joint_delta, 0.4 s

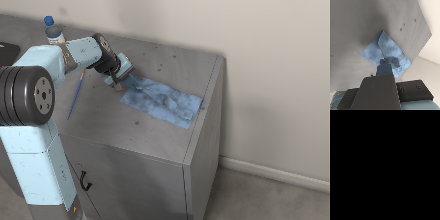R joints 60 17 -19 117 -26 38 -15, 221 -573 987, -31 -26 -91, -61 -68 40, 2. Camera -222 198 2132, 23 -51 -83, -95 -30 -7

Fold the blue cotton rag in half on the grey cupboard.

R488504501507472497552499
